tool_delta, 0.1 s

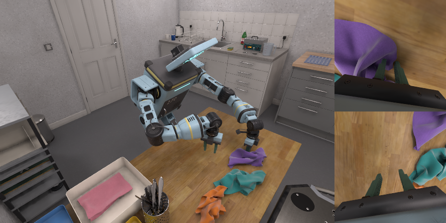R 216 770 771, 0 100 0, 91 0 -41, 46. L 492 889 865, -2 100 -2, 63 3 78, 23. Base. Camera 1651, -2 54 84, 100 4 0

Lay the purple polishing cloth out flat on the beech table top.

R500500500 L500496501500500500493 B500500500
